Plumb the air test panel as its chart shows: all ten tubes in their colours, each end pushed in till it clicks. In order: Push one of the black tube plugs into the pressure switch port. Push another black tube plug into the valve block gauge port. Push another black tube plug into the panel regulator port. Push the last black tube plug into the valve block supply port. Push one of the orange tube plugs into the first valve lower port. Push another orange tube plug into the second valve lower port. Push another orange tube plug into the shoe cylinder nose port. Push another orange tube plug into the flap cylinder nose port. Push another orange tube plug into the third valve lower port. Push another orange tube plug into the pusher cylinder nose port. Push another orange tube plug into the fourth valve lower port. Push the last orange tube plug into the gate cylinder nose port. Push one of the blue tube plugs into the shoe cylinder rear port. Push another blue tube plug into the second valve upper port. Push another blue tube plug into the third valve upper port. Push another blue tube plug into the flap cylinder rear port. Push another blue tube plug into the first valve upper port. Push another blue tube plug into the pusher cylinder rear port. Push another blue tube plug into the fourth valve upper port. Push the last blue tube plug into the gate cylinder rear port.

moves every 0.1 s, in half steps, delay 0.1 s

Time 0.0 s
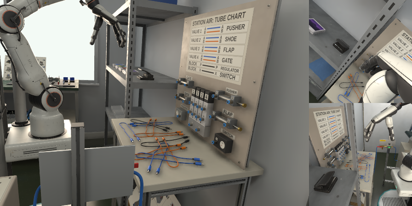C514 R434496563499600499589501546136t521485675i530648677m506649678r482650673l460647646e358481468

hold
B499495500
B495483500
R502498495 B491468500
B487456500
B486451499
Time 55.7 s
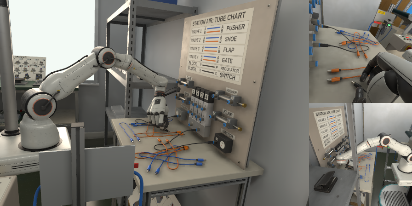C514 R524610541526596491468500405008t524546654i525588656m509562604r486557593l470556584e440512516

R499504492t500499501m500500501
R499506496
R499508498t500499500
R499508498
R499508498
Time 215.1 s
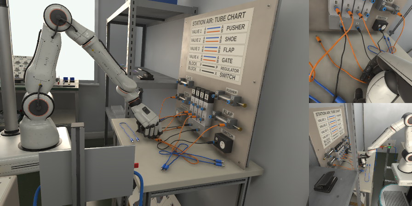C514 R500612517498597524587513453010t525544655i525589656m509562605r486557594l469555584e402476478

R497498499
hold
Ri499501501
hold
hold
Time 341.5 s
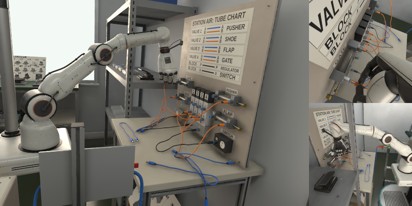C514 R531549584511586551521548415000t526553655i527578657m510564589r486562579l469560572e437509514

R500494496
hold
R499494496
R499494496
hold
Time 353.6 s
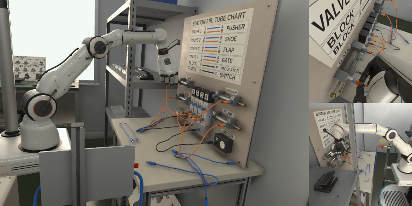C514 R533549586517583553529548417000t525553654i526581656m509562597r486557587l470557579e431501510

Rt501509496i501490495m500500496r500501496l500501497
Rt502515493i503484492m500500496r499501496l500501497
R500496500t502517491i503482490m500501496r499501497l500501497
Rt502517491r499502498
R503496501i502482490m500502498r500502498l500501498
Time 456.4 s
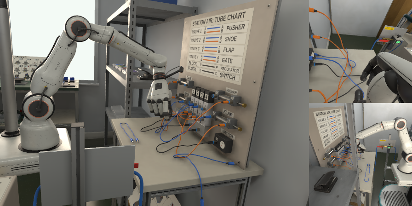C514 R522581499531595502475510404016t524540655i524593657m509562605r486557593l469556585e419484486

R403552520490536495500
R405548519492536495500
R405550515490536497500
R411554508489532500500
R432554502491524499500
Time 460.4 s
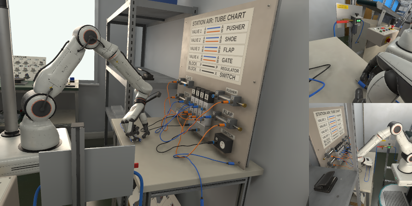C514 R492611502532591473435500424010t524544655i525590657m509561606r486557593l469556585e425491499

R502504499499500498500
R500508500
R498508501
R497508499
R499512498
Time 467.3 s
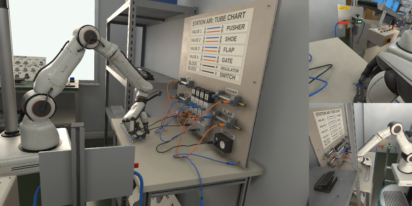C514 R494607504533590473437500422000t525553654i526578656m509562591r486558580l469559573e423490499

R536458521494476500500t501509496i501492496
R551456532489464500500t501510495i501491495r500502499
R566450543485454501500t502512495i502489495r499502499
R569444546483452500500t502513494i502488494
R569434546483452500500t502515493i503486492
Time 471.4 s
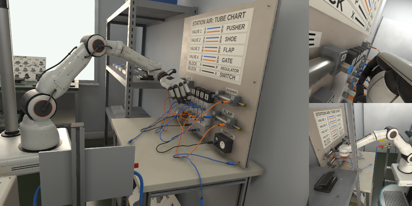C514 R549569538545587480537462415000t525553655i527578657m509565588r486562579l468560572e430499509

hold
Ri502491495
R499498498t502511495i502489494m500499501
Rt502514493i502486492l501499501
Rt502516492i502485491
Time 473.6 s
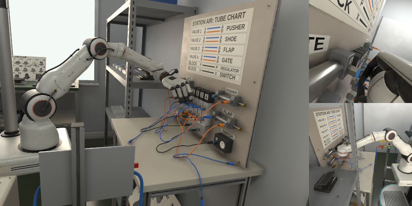C514 R552569539546587480536462415000t523554654i526578656m509565588r486562579l468559572e432502511

R497498497
R494498496
R494498496
hold
hold
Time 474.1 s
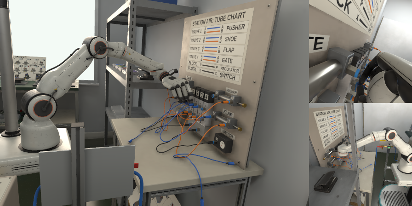C514 R552569539545587480537462415000t524554655i526578657m509565588r486562579l468559572e431501510

Rt502509495i502491495
R497498497t499500500i500499500
Rt500499500i500501500
R499500498t500498500i500502500
R501500497t500498500i500503500
Rt500497500i500503500
R493492498t500491501i498509500m500498506r500498505l501498504
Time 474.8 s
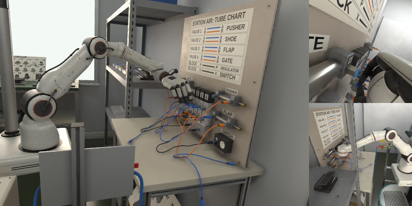C514 R552569539545587480537462415000t524551655i526581657m509565588r486562579l468559572e431501511

R484486498500502500500t501491500i499507500m500499508
R470478494502504499500t500496500m500499508r500497509l501497508
R459474488506506498500t500500499m499500509r500499506l501499505
R447468473510514498500m499499508r500501505l500500504
R437472458517524500500m500498505r500500503l501500502
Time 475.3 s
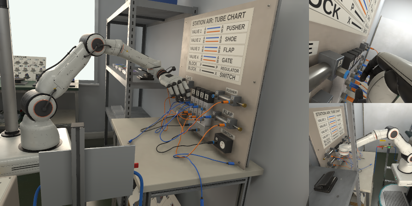C514 R545564538546587481533464413011t524544655i525589657m509562601r486559589l469556580e426495507

R434482444523534500500m500500503r500500503l501499503
R433494436527542498500l501500502
R432504434527548498500r500499502l500500502
R433512438524548502500m500500501
R430524441522550502500r500499501
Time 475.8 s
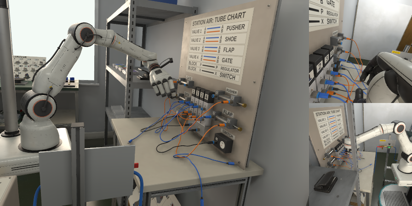C514 R526562523543589486498485401010t524544654i525589657m509562605r486558593l469556584e418487497

R429532444520552501500t500498500i499503499r500499501
R426542447516552502500t500495500i499505499
R427550449515552505500i499504500
R432556455515552505500
R438560460513554506500
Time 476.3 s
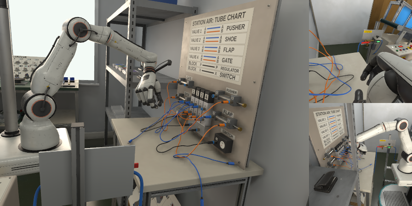C514 R507573508536592483453502412017t524540654i524594656m509562605r486557594l469556584e416484492

R442562465512554508500
R445560468512554508500
R449558472510554509500
R451556478508552510500
R452558482506552510500
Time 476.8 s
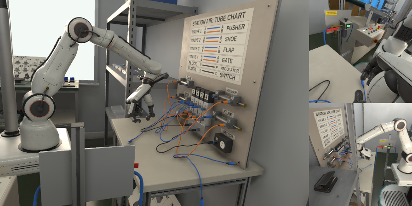C514 R492588500523595478418506443017t524539654i524594657m509562605r486557594l469556584e420485490

R454562486506550510500
R464562490504540509500
R476554494503524507500
R486540497503512503500
R494526496503506501500
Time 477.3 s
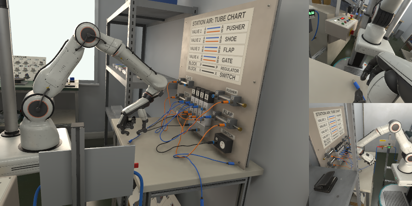C514 R480606497505597474402500480017t524539654i524594657m509562605r486557594l469556584e429490489

R497510499
hold
hold
R499498498
R499500498
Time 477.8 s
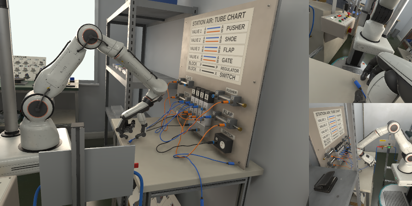C514 R480609497504597475402500482017t524539654i524594657m509562605r486557594l469556584e430490489

hold
hold
R499500498
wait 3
R497500497t500503500i500499500
R494502496t501507499i501496498m500500499r500500499l501500499
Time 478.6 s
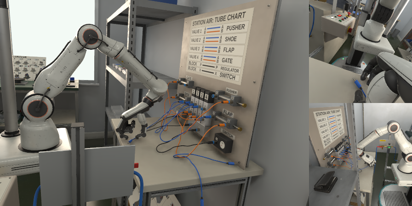C514 R480609497504597475402500482017t524540654i524594657m509562605r486557594l469556584e430491489

R493502494t500504500i500498500m500500501r500501500l501500500
R491502493i500497499m500501500r500500499
R491502493500498500500t501506497i501492497m500500497r500500497l500500498
R493502492t502514494i503486493m500499495r500500496l501500496
R493504494t500498501i500500501m500500502r500500501l500500501
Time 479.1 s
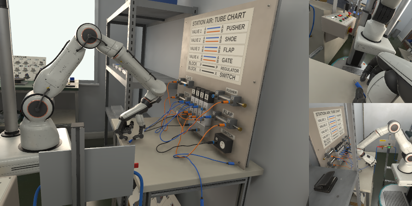C514 R478610495505597475402500481000t525551651i526583652m509561602r486557591l470556582e429490488

R497508497t499494503m500500503
R497508499t499492504i498507504
R497498499m500500501r500500501
hold
hold
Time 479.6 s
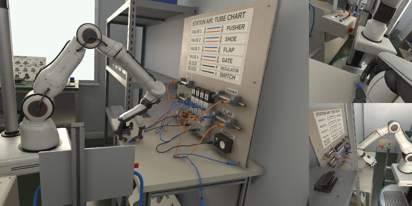C514 R478611495505597475402500481010t524544655i525589656m509561605r486557594l470556584e429490488

R499498498
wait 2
Rt500503500i500497501
R498496501t500504499i500498499m500501499r500500499
Rt500502500i500498500m500501500r499500500
R499496498t500502499i500497499
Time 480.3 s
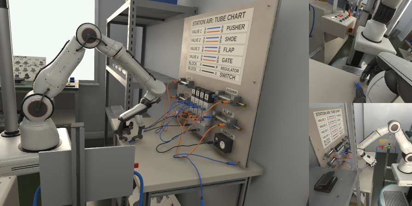C514 R478610495505597475402500481006t525547654i525587656m509562605r486557593l470556584e429490488

R499496498t500505498i501494498m500500497r500501497l501500497
Rt500499500i500499500m500500501r501500500l501500500
Rt500498501r500500501
Rl500500502
hold
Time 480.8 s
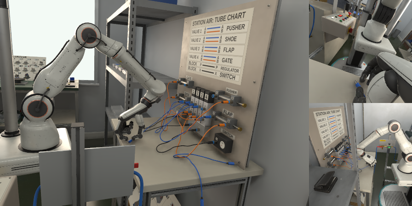C514 R478610495505597475402500481005t524547654i525586656m509562606r486557594l470556585e429490488

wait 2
R497502499
R497506499
R499506498
R499506498
R499506498
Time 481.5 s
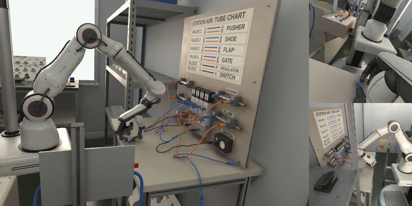C514 R478611495505597475402500481005t524547654i525586656m509562606r486557594l470556585e430490488

R497506499
R497506499
R497506499
R499506498
R499498498
hold
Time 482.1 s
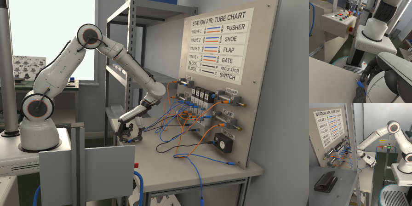C514 R478612495505597475402500481005t525547654i525586656m509562606r486557594l470556585e430490489

hold
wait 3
Rt499504500i500498500
R497500499t500506500i501495500
hold
Rt500499500i500495500
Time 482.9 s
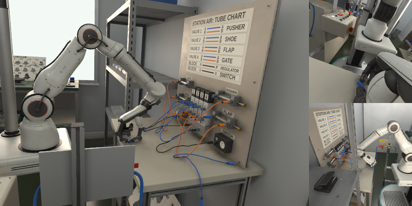C514 R478612495505597475402500481000t524552654i526583656m509562606r486557594l470556585e430490489

R499502498t500500499i500498499m500500499l500500499
Rt501507496i501494496m500500496r500500496l501500497
R499500498t502513494i502489494m500499495l501501496
Rt502513494i502489494m500500495r500500496l501501496
Rt501513495i502488494m500500495r500500496l501501496
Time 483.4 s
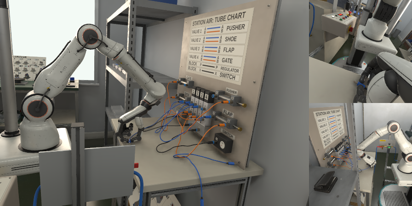C514 R478613495505597475402500481000t525554652i526579655m509561601r486557590l470556581e430491489

R500500500t502513495m500500496r500501496
R500502500m500500496r500501496l500501497
R497502499i502487494m500500496r500501496l500501497
Rm500500496r500501496l500501497
Rm500500496r500501496l500501497
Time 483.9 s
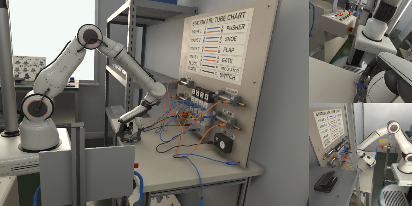C514 R478613495505597475402500481000t524554653i526579655m510562594r486558584l469558576e430491489

hold
Rm500501497r499502498l500501498
hold
R499500498m500502499r499502499
R499494498
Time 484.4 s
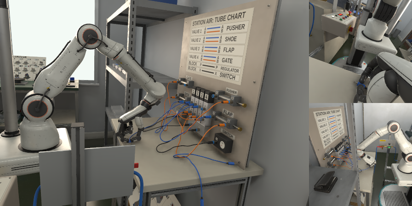C514 R478613495505597475402500481000t524554653i526579655m510563589r486560580l469560573e430491489

R502484499499498498500
R509470496501494497500
R518460495504488499500
R533456492507480497500
R550456490509470495500
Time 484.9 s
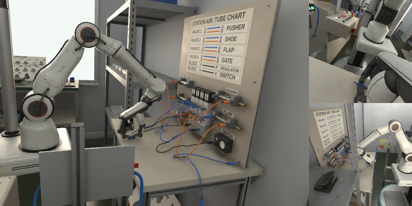C514 R481606495508597478403502474000t524554653i526579656m510564589r485561580l469560572e427488487

R568454487510460494500
R580452486512454491500
R580450485512452491500
R580444485512450491500
R579438487512450491500
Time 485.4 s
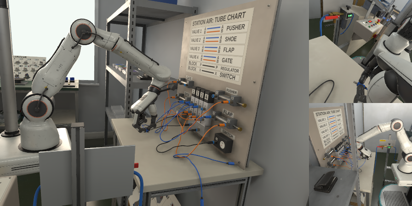C514 R502593492519598496422512439000t524554653i526579656m510564589r485561580l469560572e424486484

R576432486510452492500
R578430485508454493500
R577434488506454493500
R580438486505452492500
R583438488505452492500
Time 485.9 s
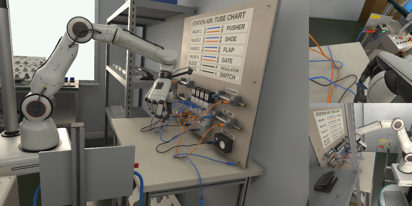C514 R524575490520597515458522412000t524554653i526579656m510564589r485561580l469560572e424485481

R579434487505452492500
R574430487506450489500
R569424484506450489500
R563420485506452489500
R557430487504458488500
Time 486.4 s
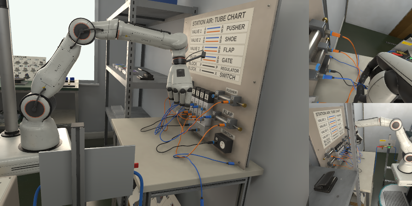C514 R543559488516595528499529404000t524554653i526579656m510564589r485561580l469560572e427487479

R554446490502464489500
R546470497503476490500
R539490500501486491500
R529502502500492494500
R515506505
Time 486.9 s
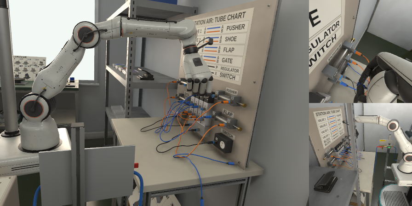C514 R557547486513593534529530409000t524554653i526579656m510564589r485561580l469560572e433490477

R505504502
R501500502501500497500
hold
hold
hold
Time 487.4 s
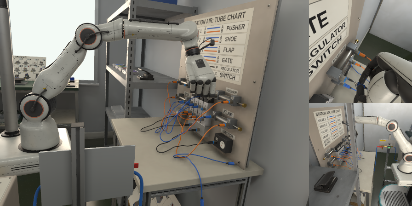C514 R560548487514593535530530409000t524554653i526579656m510564589r485561580l469560572e434491477

hold
R496496500
hold
hold
R498498501t503513494r500501499
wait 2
R503500503t504516492i503486492
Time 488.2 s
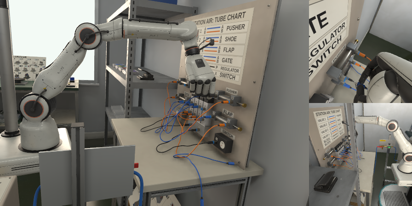C514 R560548487514593535530530409000t524554654i526579656m510564589r485561579l469560572e434491477

R508500505t504517491i503485491
R512502508501498502500t504518491i504484491
R512500508
R511502506499498503500i499483490
R510500505t503515492i491489493m500500499
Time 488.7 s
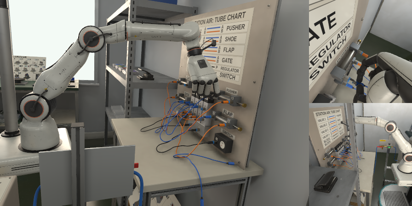C514 R563549489512593535531530410000t524555654i538576655m510564589r485561579l469560572e439494478

R506500504500498500500t504510495i490492496m500501498r500501498l500500499
Rt505509495i493492496m500500499r500501499
Rt506511495
Rt504509496i501494497
hold
